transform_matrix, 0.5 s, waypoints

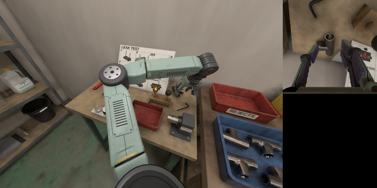R 765 -138 92, 44 10 -89, -23 97 0, 54. Base. Head 11 41. Camera 238 17 485, 74 15 -66, 20 -98 0
matrix: -0.869 -0.226 0.440 0.765 -0.203 0.974 0.101 -0.138 -0.452 -0.002 -0.892 0.092; gripper: 0.054
base: 0.000 0.000 0.000
head: 0.200 0.721

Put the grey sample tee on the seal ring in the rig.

matrix: -0.867 -0.231 0.441 0.795 -0.206 0.973 0.104 -0.131 -0.453 -0.001 -0.891 0.027
